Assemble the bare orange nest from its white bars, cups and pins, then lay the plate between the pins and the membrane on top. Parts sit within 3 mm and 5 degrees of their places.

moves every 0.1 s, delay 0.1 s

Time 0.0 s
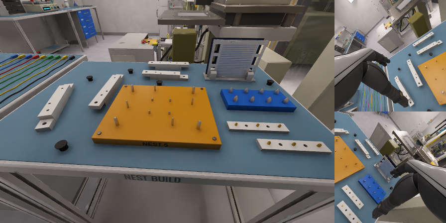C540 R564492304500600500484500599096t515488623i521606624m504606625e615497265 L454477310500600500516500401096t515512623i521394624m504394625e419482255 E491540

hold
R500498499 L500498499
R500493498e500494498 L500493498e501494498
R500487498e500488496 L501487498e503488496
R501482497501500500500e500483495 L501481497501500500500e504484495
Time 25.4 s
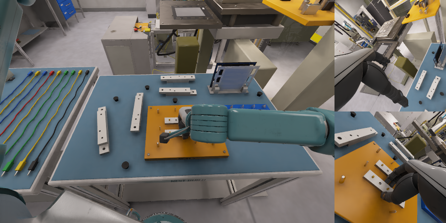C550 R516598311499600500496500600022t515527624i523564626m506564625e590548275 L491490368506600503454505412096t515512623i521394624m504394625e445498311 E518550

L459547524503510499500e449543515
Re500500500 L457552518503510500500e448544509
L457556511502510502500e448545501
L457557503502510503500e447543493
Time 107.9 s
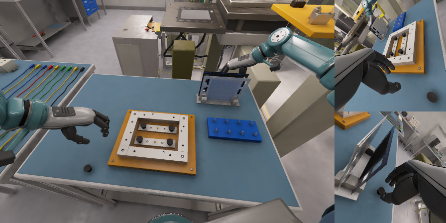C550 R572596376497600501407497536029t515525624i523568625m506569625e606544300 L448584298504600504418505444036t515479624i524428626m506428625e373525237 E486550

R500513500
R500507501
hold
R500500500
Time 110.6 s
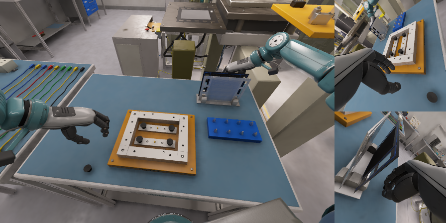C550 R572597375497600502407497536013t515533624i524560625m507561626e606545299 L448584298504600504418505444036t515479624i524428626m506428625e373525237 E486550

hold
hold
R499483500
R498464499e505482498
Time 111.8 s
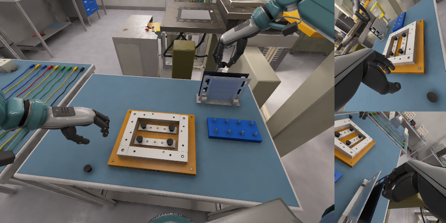C550 R547562356504600502402503522012t515533624i524560625m507561626e610531297 L448584298504600504418505444036t515479624i524428626m506428625e373525237 E486550

R445514461499493498500e491502508
R445518461499493498500e487503511
R446522461500493498500
R447524461500493498500
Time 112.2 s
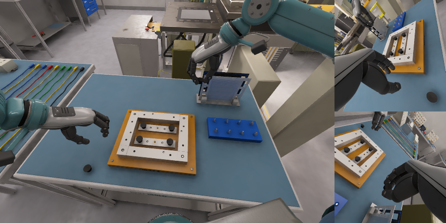C550 R527568341507600502401507513012t515533624i524560625m507561626e607531300 L448584298504600504418505444036t515479624i524428626m506428625e373525237 E486550

R451526461500492498500
R453527462500492498500
R453530463501493498500e467507517
R455532466501493497500
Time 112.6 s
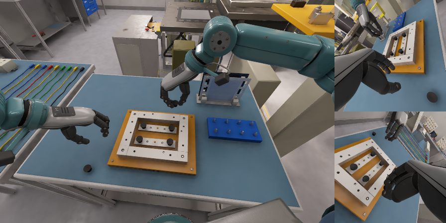C550 R503581322511599504401511501012t515533624i524560625m507561626e592535309 L448584298504600504418505444036t515479624i524428626m506428625e373525237 E486550

R466531474501493498500
R479528484500495499500
R491517492
R497505498500499500500
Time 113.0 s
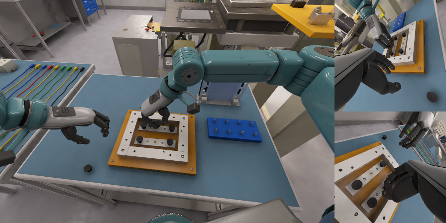C550 R493592315514599506401514494012t515533624i524560625m507561626e582539313 L448584298504600504418505444036t515479624i524428626m506428625e373525237 E486550

hold
hold
R501502500501500501500
R501503500502500501500
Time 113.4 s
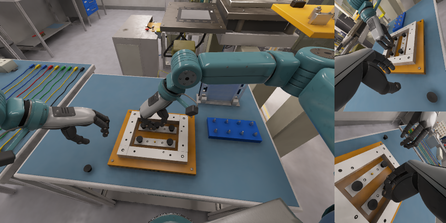C550 R493593314513599506401514494012t515533624i524560625m507561626e582540313 L448584298504600504418505444036t515479624i524428626m506428625e373525237 E486550

hold
hold
hold
R501502500
R501504501
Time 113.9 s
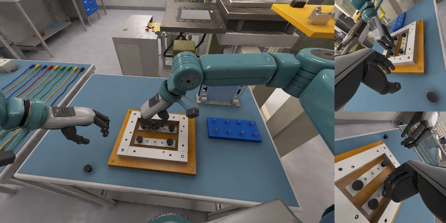C550 R493594315513599508401513494012t515533624i524560625m507561626e582541313 L448584298504600504418505444036t515479624i524428626m506428625e373525237 E486550

R500505501
R499505500
R500504500
R500503500
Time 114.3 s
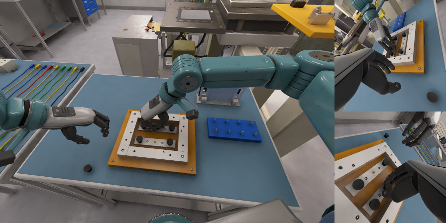C550 R493595315513599508401513494012t515533624i524559625m507560626e582542313 L448584298504600504418505444036t515479624i524428626m506428625e373525237 E486550

hold
hold
R501502500500500499500t501503500i499500500m500498499
Rt500501500i499500500m500499500
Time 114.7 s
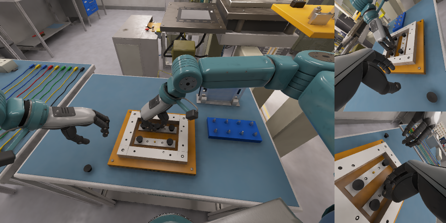C550 R493595315513599507401513494011t515533624i524559625m507560625e582542313 L448584298504600504418505444036t515479624i524428626m506428625e373525237 E486550

R501501500t500499500i500501500m500501500
Rt500498500i501502500m500502500
Rt500498500i501502500m500503500
Rt500497500i500503500m500503500
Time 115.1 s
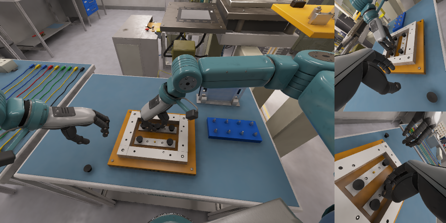C550 R493595315513599507401514494014t515531624i524560624m507562625e582542313 L448584298504600504418505444036t515479624i524428626m506428625e373525237 E486550

R500497500t500494500i500508501m500507500
R500493500500500501500i500510501m500507500
R498487500499500507500
R497483500497500513500i500503500m500501500
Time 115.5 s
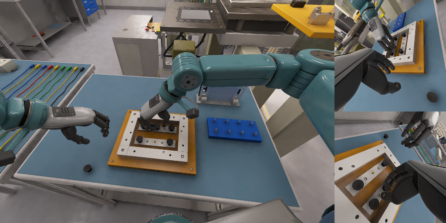C550 R493593315512599507401512494027t515526624i524568625m507569625e582541312 L448584298504600504418505444036t515479624i524428626m506428625e373525237 E486550

R494481501495499520500i499500500
R492484501494499524500i500499500e524513488
R493494501495500520500
R497504500497500513500
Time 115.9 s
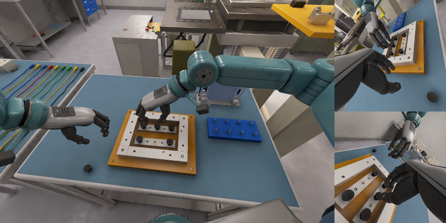C550 R489586315480598500402480493029t515525624i524569625m507569625e592546308 L448584298504600504418505444036t515479624i524428626m506428625e373525237 E486550

R499505500499500507500
hold
hold
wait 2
R499506500
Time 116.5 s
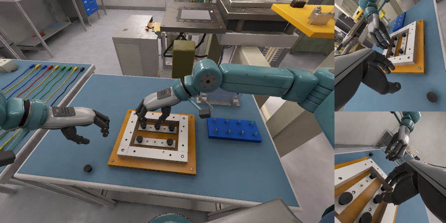C550 R488587314474597499404474493029t515525624i524569625m507569625e594548306 L448584298504600504418505444036t515479624i524428626m506428625e373525237 E486550

R499510500
R500510500499500500500
R500506500
R500504500t500499500
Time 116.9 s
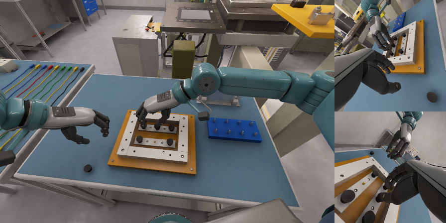C550 R488590315474597498404474494028t515526624i524569625m507569625e594550306 L448584298504600504418505444036t515479624i524428626m506428625e373525237 E486550

R500502500
R500496499
R499490499t500498501
R500490500
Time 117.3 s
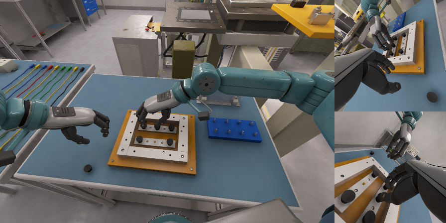C550 R488589314474597498404474494029t515525624i524569625m507569625e594550306 L448584298504600504418505444036t515479624i524428626m506428625e373525237 E486550

R500496500
hold
hold
R500489499
R500478499
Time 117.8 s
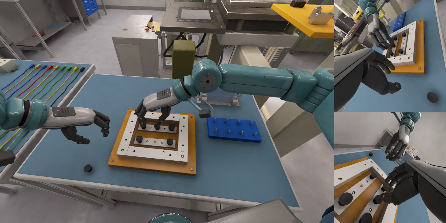C550 R488587314474597498404474494030t515524625i524569625m507569625e594548307 L448584298504600504418505444036t515479624i524428626m506428625e373525237 E486550

R500473500
R500476500
R500485500
hold
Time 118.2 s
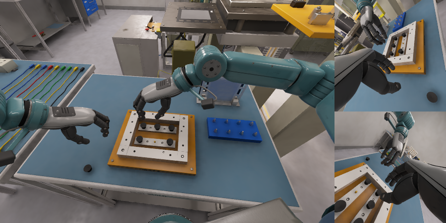C550 R488578314474597498404474494030t515524625i524569625m507569625e594545307 L448584298504600504418505444036t515479624i524428626m506428625e373525237 E486550

hold
hold
B498503496
B491510484
B481521467
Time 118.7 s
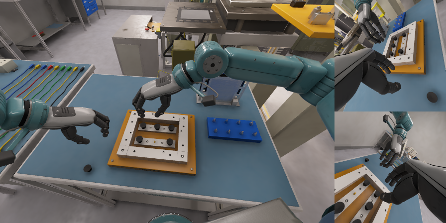C550 R488576314474597498404474494030t515524625i524569625m507569625e594544305 L448584298504600504418505444036t515479624i524428626m506428625e372525237 E486550

R500499498 B473532451
B467540441
B464544436
B465543436
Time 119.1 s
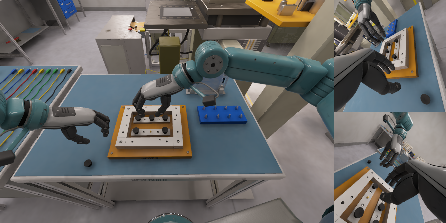C550 R488576314474597498404474494030t515524625i524569625m507569625e595544302 L448584298504600504418505444036t515479624i524428626m506428625e372525238 E486550

B469539441
B474532452
B482522466
B492510483
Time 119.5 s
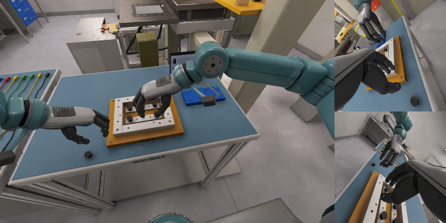C550 R488576314474597498404474494030t515524625i524569625m507569625e594544306 L448584298504600504418505444036t515479624i524428626m506428625e373525238 E486550

hold
hold
hold
hold
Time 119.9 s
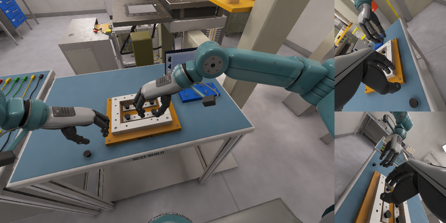C550 R488577314474597498404474494030t515524625i524569625m507569625e594544307 L448584298504600504418505444036t515479624i524428626m506428625e373525237 E486550

hold
hold
R512491503500505498500 L485508493499503500500t500496500i500503500m500503500
R527483507500510496500 L471517487499506500500i499503500m500502500
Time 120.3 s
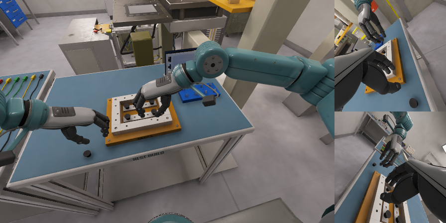C550 R488576314474597498404474494030t515524625i524569625m507569625e594544307 L448584298504600504418505444036t515479624i524428626m506428625e373525237 E486550

R543482511500513495500 L469524485499506501500t500498500
R556486516500514495500 L476527489498505501500t500496499i499503499m500502499
R563491518499514495500 L487518494t501490498i500506499m500505499
R564494519499514494500 L496507498500501500500t500499500i500501500m500501500
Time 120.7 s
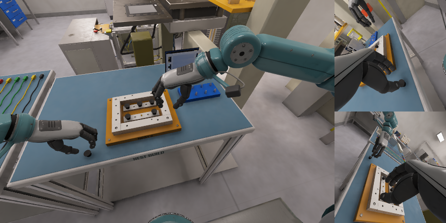C550 R509569320481598503403481513030t515524625i524569625m507569625e612538296 L436595293503600501413504451027t515474624i523432625m506431625e369531227 E486550

R563496518498514494500 Lt500503501i501498501
R564498518498514494500 L500500500
R564500518498514494500
R561502517498515494500
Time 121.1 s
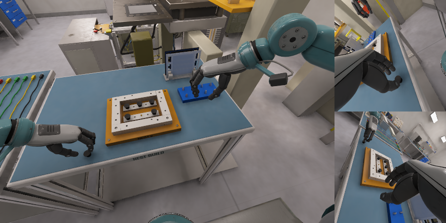C550 R533568327488599504406488531030t515524625i524569625m507569625e622535283 L435595292503600502413504451027t515474624i524432626m506432625e369532227 E486550

R550507515498514495500
R537511512498511496500
R520509507499506497500
hold
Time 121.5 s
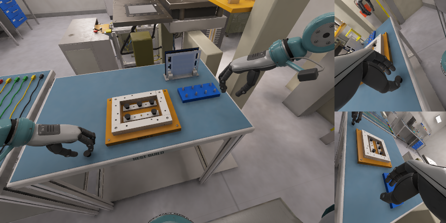C550 R556571334496600502414496551030t515524625i524569625m507569625e629534271 L435595292503600502413504451028t515475624i524431626m506431625e369532227 E486550

hold
hold
hold
hold
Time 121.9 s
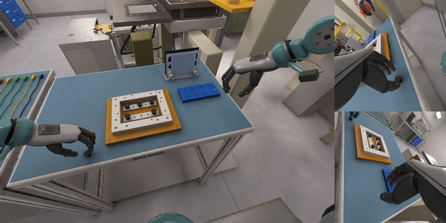C550 R557571334497600502414497551030t515524625i524569625m507569625e629534272 L435595292503600502413504451028t515475624i524431626m506431625e369532227 E486550

L500500501
hold
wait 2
L500508501
L500515501
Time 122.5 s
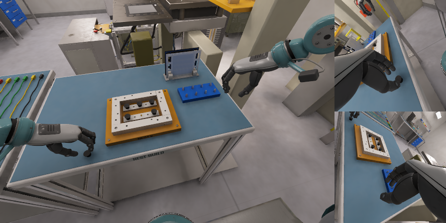C550 R557571334497600502414497551030t515524625i524569625m507569625e629534272 L435595293503600502413504451028t515475624i524431626m506431625e369532227 E486550

L499516501
L499512501
L500507500
hold
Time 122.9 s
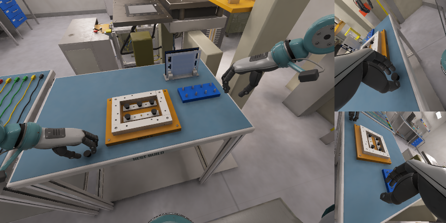C550 R557571334497600502414497551030t515524625i524569625m507569625e629534272 L435601293503600502413504451028t515475624i524431626m506431625e370534228 E486550

hold
hold
Lt500495500i500507500m500504501
hold
Lt500495500i499507499m500505500
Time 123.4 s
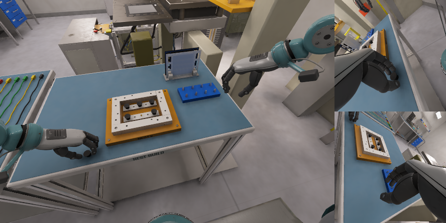C550 R557571334497600502414496551030t515524625i524569625m507569625e629534272 L435602293503600502413504451023t516472624i524435626m506433626e370534228 E486550

Lt500496500i499507500m500506500
Lt500499500i500502500m500506500
Lt500501500m500506500
Lt500496499i500504499m500501499
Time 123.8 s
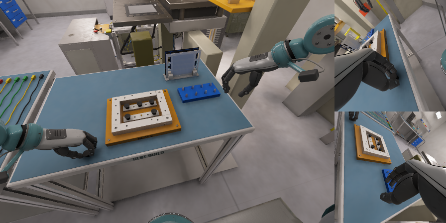C550 R557571334497600502414496551030t515524625i524569625m507569625e629534272 L435602293503600502413504451016t515471625i524439626m506440626e370534228 E486550

L500500500499500500500t500493499i499505499
L500498500m500500499
L500494500m500502499
L500490500
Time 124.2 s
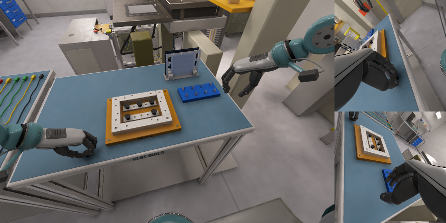C550 R557571334497600502414497551030t515524625i524569625m507569625e629534272 L435601293503600501413503451015t515470625i524440626m506439626e370534229 E486550

L501486500e500493499
L501487500e500493499
hold
hold
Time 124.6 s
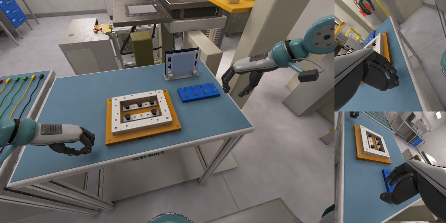C550 R557571334497600502414496551030t515524625i524569625m507569625e629534272 L435596293503600501413504451015t515470625i524440626m506439625e370532228 E486550

hold
L510489508500500501500
L521479518500499501500t502494498
L535476531500498501500
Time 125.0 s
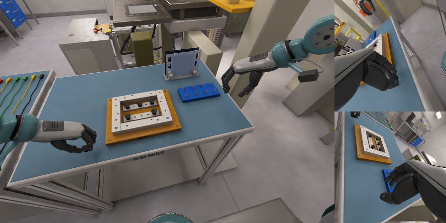C550 R557571334497600502414497551030t515524625i524569625m507569625e629534272 L440592297502600501413503451015t515470625i524440626m506439625e371529233 E486550

L546479539500497501500e526480557
L551484544500497502500
L551490545500497502500
L552497544500497501500
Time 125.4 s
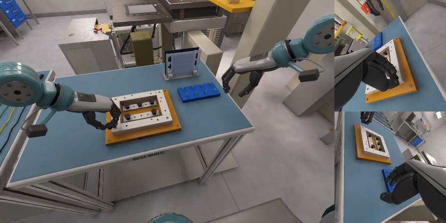C550 R557571334497600502414497551030t515524625i524569625m507569625e629534272 L457585312500600500415500448015t515470624i524440626m506439625e380523252 E486550

L550505541501497501500e547497546
L537516531e538503533
L522523519501498500500
L509518509
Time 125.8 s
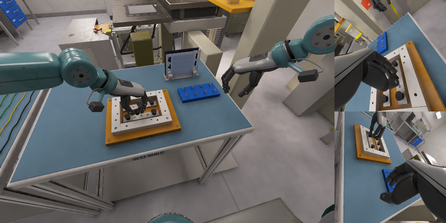C550 R557572334497600502414497551030t515524625i524569625m507569625e629534272 L475589327498600500417499445015t515470624i524440626m506439625e399522271 E486550

hold
hold
L499501500
hold
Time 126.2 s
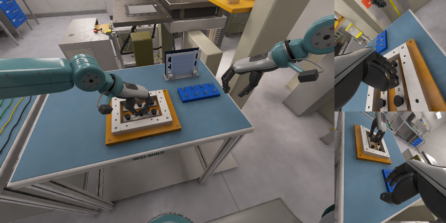C550 R557571334497600502414496551030t515524625i524569625m507569625e629534272 L477592329499600501417499444015t515470624i524440626m506439625e402525274 E486550

L498501501502500498500
L497501500503500496500
hold
hold
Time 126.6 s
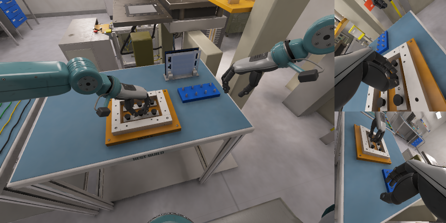C550 R557571334497600502414496551030t515524625i524569625m507569625e629534272 L476592329502600503417504444015t515470624i524440626m506439625e400526273 E486550

hold
L500501501500500499500
L501501501
L501501501
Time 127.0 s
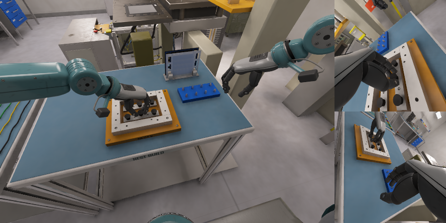C550 R557571334497600502414497551030t515524625i524569625m507569625e629534272 L476593329503600503417504444015t515470624i524440626m506439625e400527273 E486550

hold
L500500500499500500500
hold
hold
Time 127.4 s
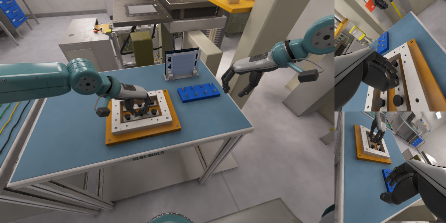C550 R557571334497600502414497551030t515524625i524569625m507569625e629534272 L477593329503600503417504444015t515470624i524440626m506439625e400527273 E486550

L500502499
L499503499
L499505499
L500505500
